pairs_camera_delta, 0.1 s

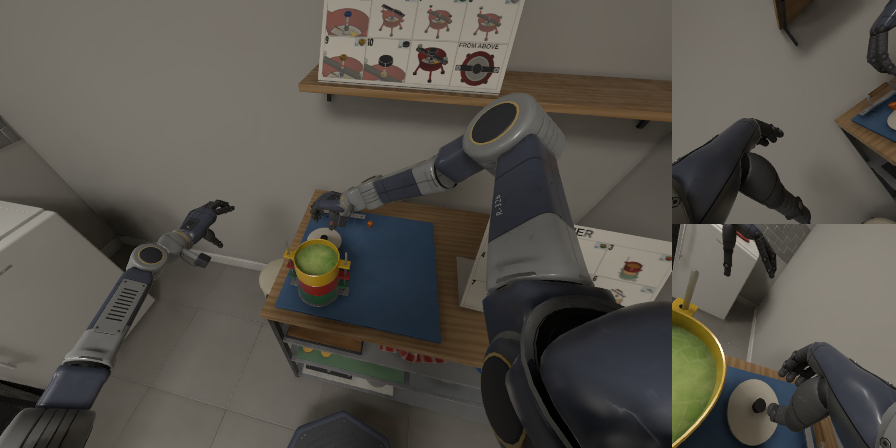R -37 -5 781, -14 58 80, -83 -51 23, 39, tips 15 20 124, 20 74 126, 4 74 126, -13 74 121, -27 76 110. L -337 6 746, 16 14 98, -21 97 -10, 96, tips 15 12 123, 21 -106 124, 4 -106 125, -13 -107 122, -28 -104 102. Base. Camera 1563, 0 -69 -73

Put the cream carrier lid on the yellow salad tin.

R: position x=-1 y=+4 z=+16 rotation rx=-1.1 ry=-1.0 rz=-2.5 grip=-1 thumb thumb_x=+0 thumb_y=+0 thumb_z=+0 ring ring_x=+0 ring_y=+0 ring_z=+0 little little_x=+0 little_y=+0 little_z=+0 | L: position x=+1 y=+0 z=+0 rotation rx=+0.0 ry=-0.1 rz=+0.1 thumb thumb_x=+0 thumb_y=+0 thumb_z=+0 index index_x=+0 index_y=+0 index_z=+0 middle middle_x=+0 middle_y=+0 middle_z=+0 | base forward=+0 left=+0 turn_left=+0.0
